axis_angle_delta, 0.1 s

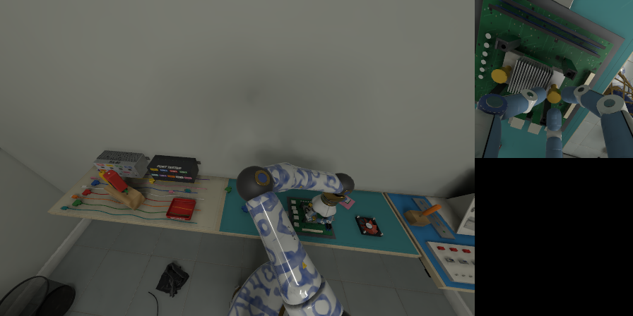R 445 4 64, 0 0 -100, -98 -21 0, 21, tips 0 -19 146, 16 9 147, -16 9 146. Base. Head 25 45. Camera 14 186 754, 64 30 -71, 42 -91 0

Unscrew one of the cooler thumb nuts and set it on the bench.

position: 0.0 0.0 0.0; rotation: 0.00 0.00 -1.00 28.7; gripper: 2.1; thumb: 0.0 0.1 0.0; index: 0.0 -0.1 0.0; middle: 0.0 0.0 0.0
base: 0.0 0.0 0.0
